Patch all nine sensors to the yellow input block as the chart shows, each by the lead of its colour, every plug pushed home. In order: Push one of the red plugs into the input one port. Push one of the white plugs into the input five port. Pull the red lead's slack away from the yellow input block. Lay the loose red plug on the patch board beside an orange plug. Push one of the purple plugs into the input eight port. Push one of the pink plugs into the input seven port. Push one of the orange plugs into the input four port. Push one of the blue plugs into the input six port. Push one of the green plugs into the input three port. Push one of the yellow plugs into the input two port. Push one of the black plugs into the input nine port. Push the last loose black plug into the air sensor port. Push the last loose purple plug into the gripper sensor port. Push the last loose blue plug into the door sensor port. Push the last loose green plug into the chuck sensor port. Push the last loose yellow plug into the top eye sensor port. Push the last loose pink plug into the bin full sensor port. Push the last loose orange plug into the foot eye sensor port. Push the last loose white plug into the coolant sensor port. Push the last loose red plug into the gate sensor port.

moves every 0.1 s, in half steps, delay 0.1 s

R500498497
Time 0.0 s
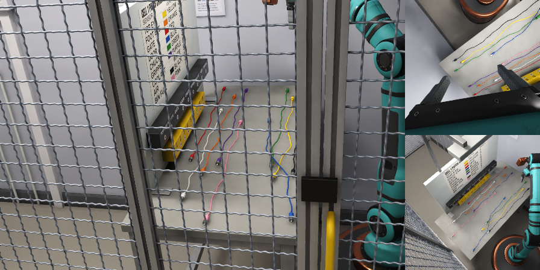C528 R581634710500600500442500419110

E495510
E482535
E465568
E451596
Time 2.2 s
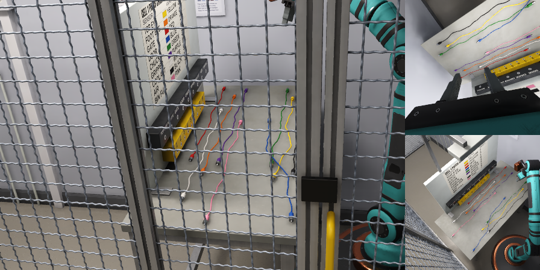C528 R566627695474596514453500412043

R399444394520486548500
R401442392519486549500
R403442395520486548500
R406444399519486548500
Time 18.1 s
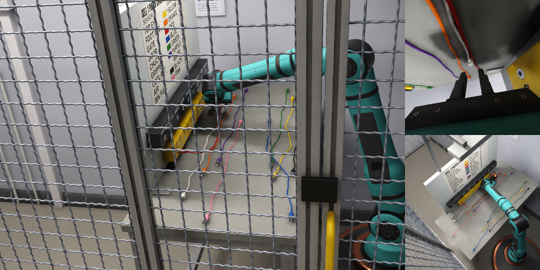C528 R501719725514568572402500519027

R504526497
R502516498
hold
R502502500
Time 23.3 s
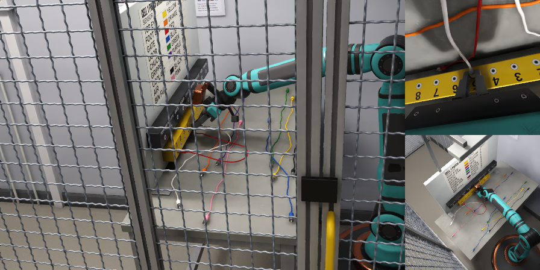C528 R473711669429568517477500403013

R504496499500500500500
hold
hold
hold
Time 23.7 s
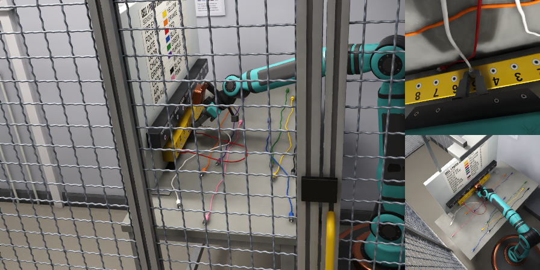C528 R473711669429568517477500403013

R504496499
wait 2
R502498500500500500514
R502496500
R508486498
R515474494
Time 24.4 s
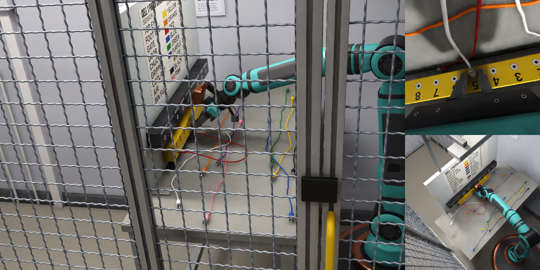C528 R473711669429568517477500403027

R528466487499506496500
R539464481496512491500
R545476473494518485500
R547488465495524481500
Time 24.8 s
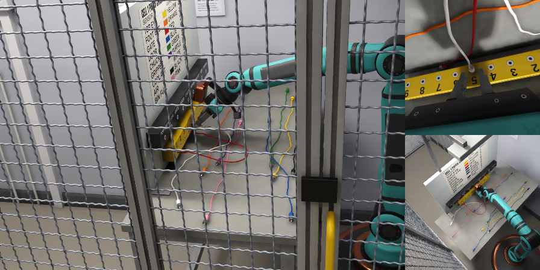C528 R476707667430569518475500403027

R541506461494524481500
R534518462494522483500
R522516473496516489500
R513508484
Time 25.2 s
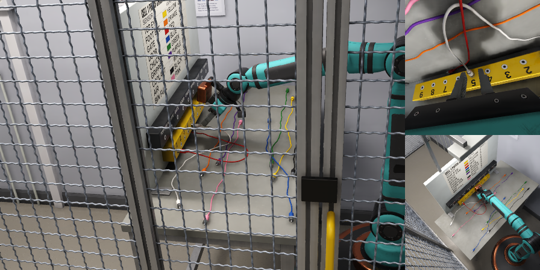C528 R483707661440577524463499407027

hold
R503500497499500498500
hold
R502498499
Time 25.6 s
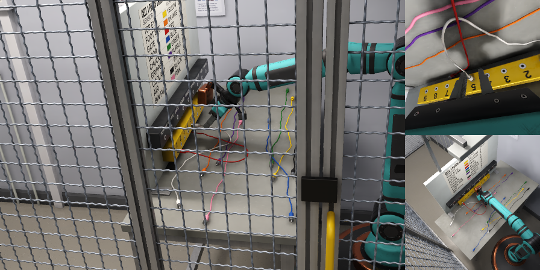C528 R484709660443579525459500409027

hold
R501504497
R500518496500502500500
R499536494502504499500
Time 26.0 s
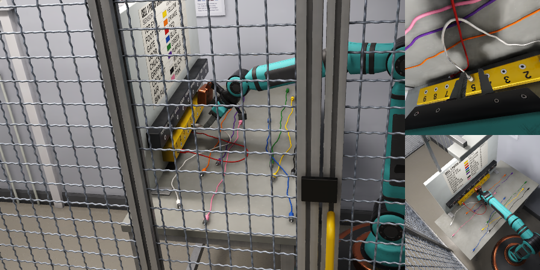C528 R484709659443579525459500409027

R502550495502506499500
R504558498
R504556505500504500500
R504548509
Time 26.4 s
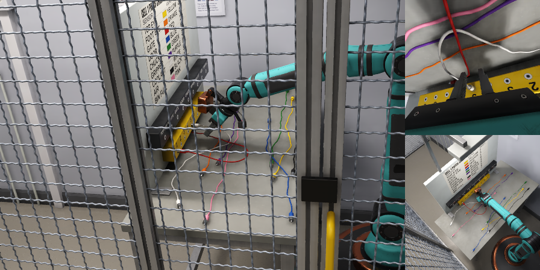C528 R484718659445579527457500410027

R505534511
R504518509
hold
hold
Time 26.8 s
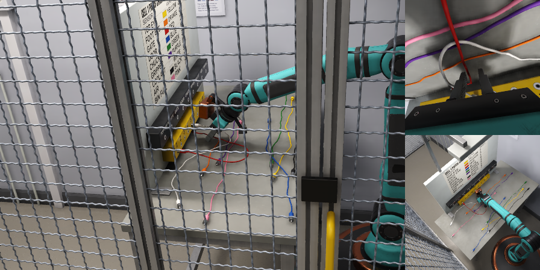C528 R485723661445579527456500410027

hold
R502498499500500500473
hold
R502498499
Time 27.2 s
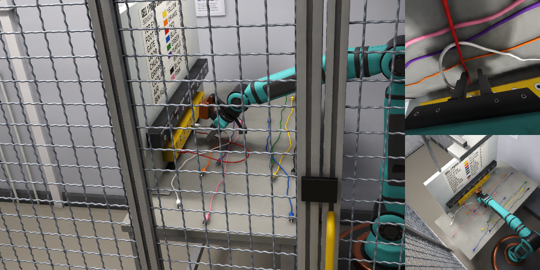C528 R485723661445579527456500410013

hold
R504494500
R510484497500502500500
R524474495500508500500
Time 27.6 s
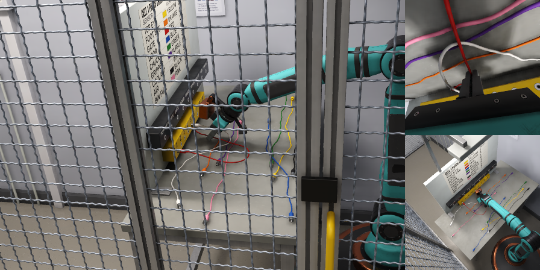C528 R485723661445579527456500410003

R544468490500514500500
R568470484500522500500
R587476481500530500500
R599486480501534502500
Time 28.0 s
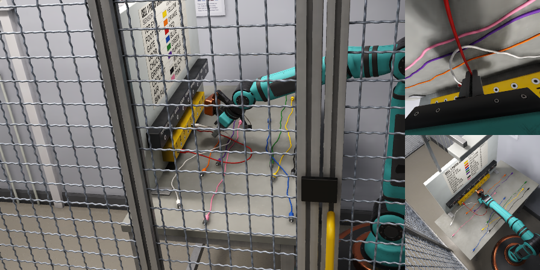C528 R494718659448579532447500415003

R606494481500536500500
R604502481500534500500
R596510484500532500500
R582518488502528499500
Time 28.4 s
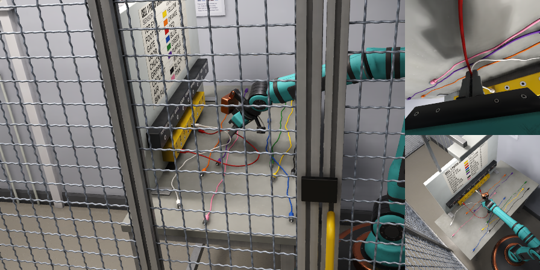C528 R510718656455579542432500427003

R563522491501522499500
R542518494
R523512496500508500500
hold
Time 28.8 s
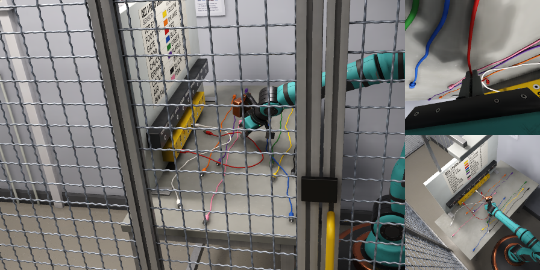C528 R518722655459579546425500433003

hold
hold
hold
hold
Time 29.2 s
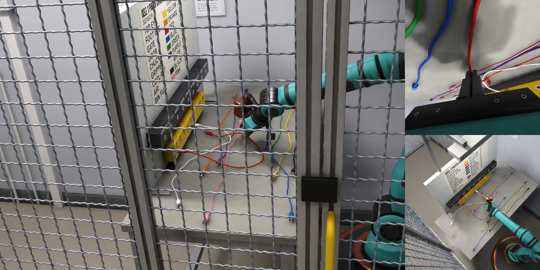C528 R518722655459579547425500434003

hold
hold
R501498498500500500524
hold
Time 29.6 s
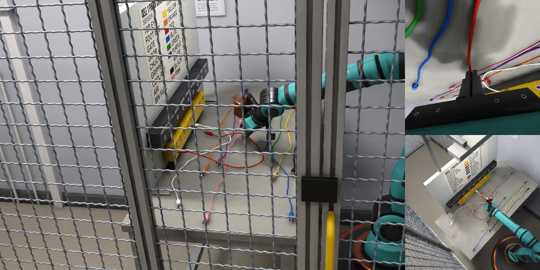C528 R518722654459579547425500434009

hold
hold
R503496500
R503486500
R502474501
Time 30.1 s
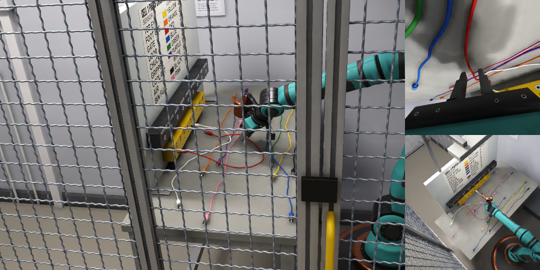C528 R518722654459579547425500434027

R489460512503498500500
R475452526506498500500
R452450549511496499500
R435454565514496499500
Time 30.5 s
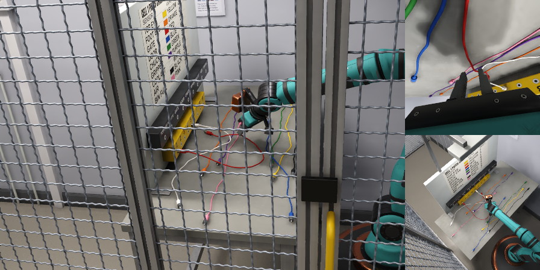C528 R515715658459578548425502434027

R415466577517494499500
R403476580518492500500
R398494572520492502500
R400508557520490502500
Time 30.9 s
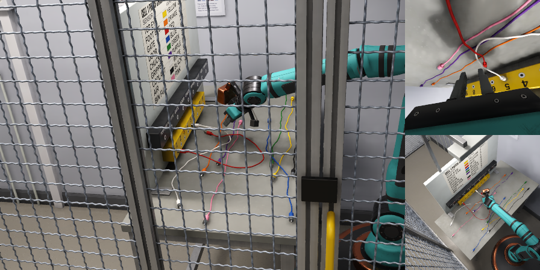C528 R503711669458574553428508432027

R410524533517492502500
R425534514513492501500
R451530502510494501500
hold
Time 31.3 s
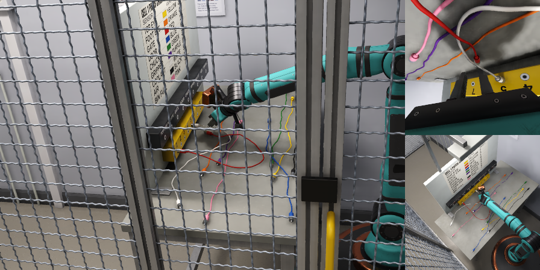C528 R488715675455569557431513429027

hold
R499498499
hold
hold
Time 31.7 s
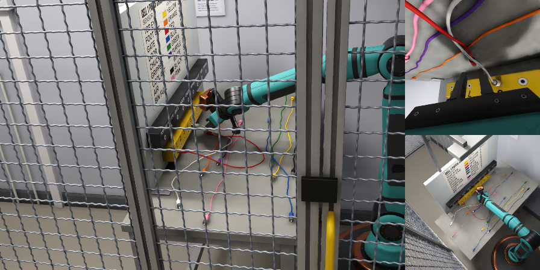C528 R486717674454568558431515429027

hold
hold
hold
hold
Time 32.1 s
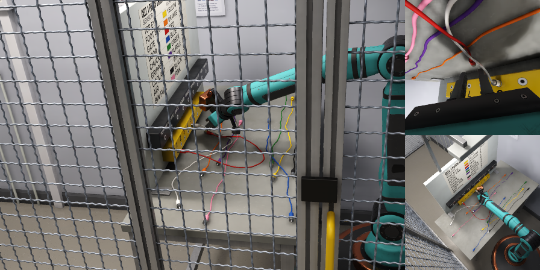C528 R486717674454568558431515429027

R500506503487500504500
R496512504476498509500
R493520507469498513500
R493526507469496513500
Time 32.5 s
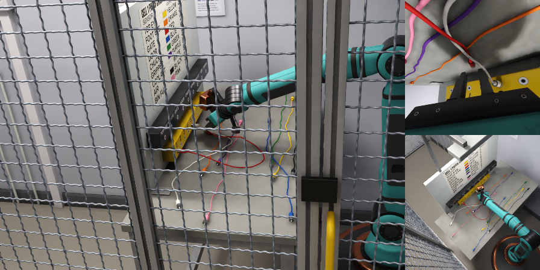C528 R485719675451571551432505427027

R494528505476496512500
R497528506483498508500
R500524503
R500516500
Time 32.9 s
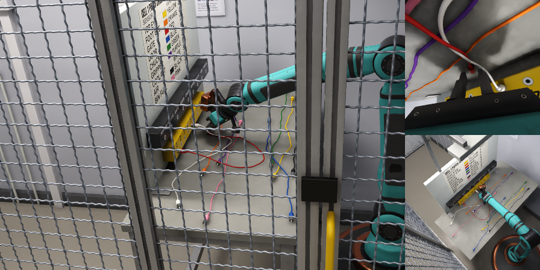C528 R484723676447574542433493426027

hold
R501502499
hold
R503498500500500500473
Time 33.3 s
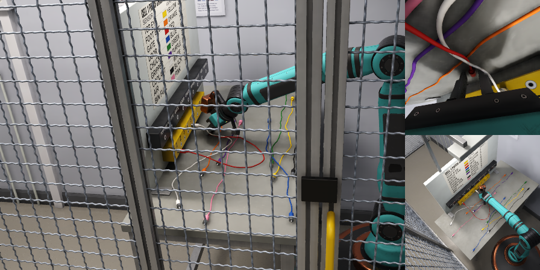C528 R484725676447574541433492427027

R501498499
hold
hold
R500492500
R501480499
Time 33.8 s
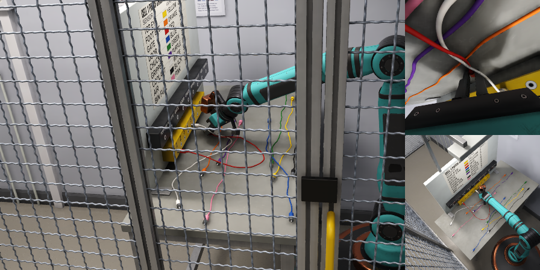C528 R484725676447574541433492427013

R506466516500502500500
R515456540500506500500
R525452575501510501500
R536456603501516501500
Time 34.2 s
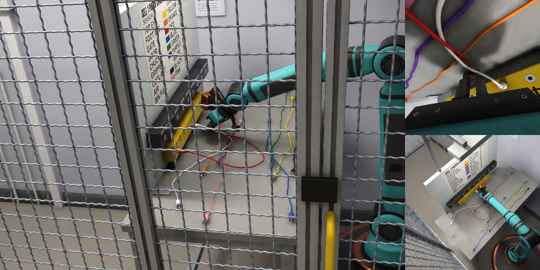C528 R485720679448574542431492428013

R543462625501522501500
R547470637503526500500
R547476643503528500500
R549484644503532500500
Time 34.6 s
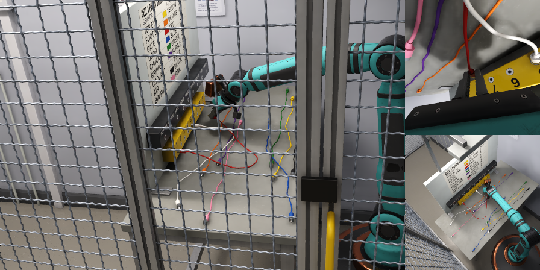C528 R492714699452574548424492436013

R548490647502532501500
R547498647502534501500
R543504647502534501500
R538512648501532498500
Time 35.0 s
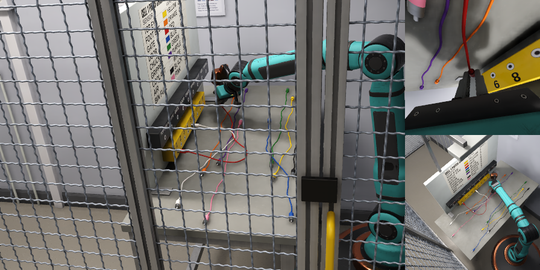C528 R499713722461574555414492450013

R533520644501530498500
R526528638501528498500
R514538620500524500500
R503546596500520500500
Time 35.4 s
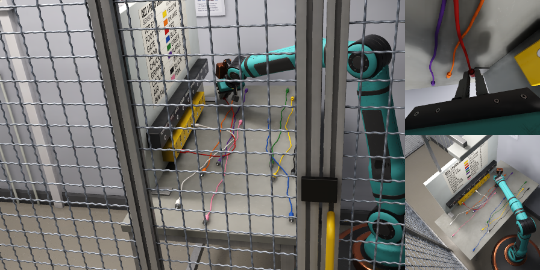C528 R504717745471574560407492465013

R494544564500516500500
R492532535
R496518513
hold
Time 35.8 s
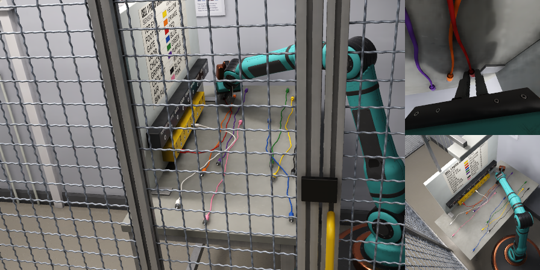C528 R503724756476574562404492472013

hold
hold
hold
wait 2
R501496496
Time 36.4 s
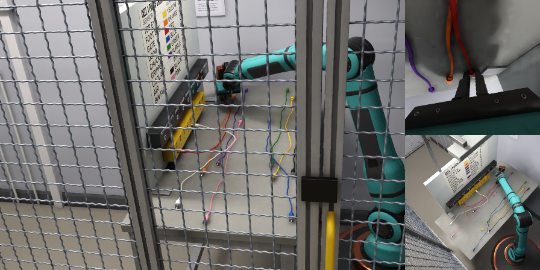C528 R503725756476574563404492473013

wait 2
R504482501500510500500
R509468507500520500500
R514452516500532500500
R517446525502542499500
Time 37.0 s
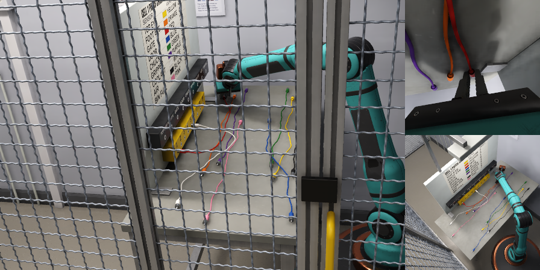C528 R504721757481574564402492481013

R517456530502548498500
R514472530502548498500
R506504524500542500500
R500530514500534500500
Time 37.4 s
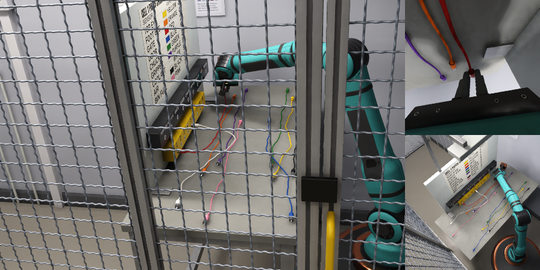C528 R506716761497574567400492503013

R496542506500524500500
R494542501
R496528499502508500500
R500518498
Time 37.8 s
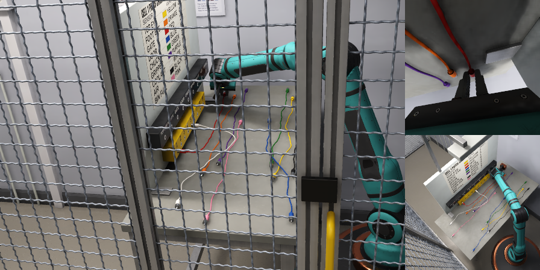C528 R505723763505574567402492517013

hold
R502502498500500500500
hold
hold
hold
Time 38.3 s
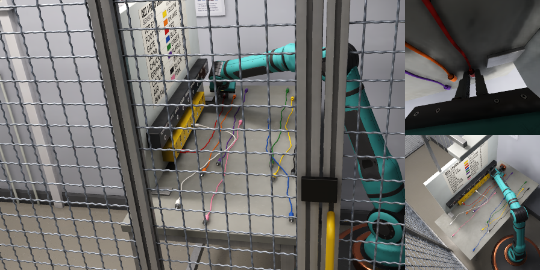C528 R505724763506574567402492517013

R502498498500500500514
hold
hold
hold
R500494498
